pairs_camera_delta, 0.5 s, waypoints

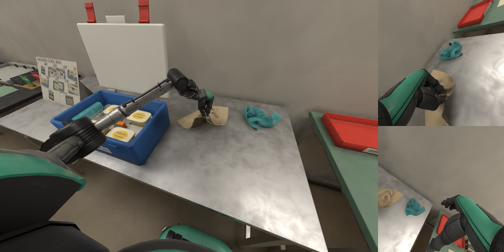R 371 -265 187, 3 71 71, 34 -67 66, 96, tips 15 -12 123, 21 106 124, 4 106 125, -13 107 122, -28 104 102. L 76 -56 576, 11 71 69, -79 49 -38, 0, tips 10 -39 124, 20 -52 126, 2 -53 126, -13 -47 122, -27 -49 110. Base. Head 20 40. Camera 1333, -3 -71 -71

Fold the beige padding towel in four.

R: position x=+0 y=+0 z=+0 | L: position x=+5 y=-58 z=-67 rotation rx=-1.0 ry=+0.9 rz=-5.5 thumb thumb_x=+9 thumb_y=-29 thumb_z=-13 index index_x=-1 index_y=+18 index_z=-8 middle middle_x=+2 middle_y=+11 middle_z=-6 ring ring_x=+0 ring_y=+0 ring_z=+0 little little_x=+0 little_y=+0 little_z=+0 | base forward=+0 left=+0 turn_left=+0.0
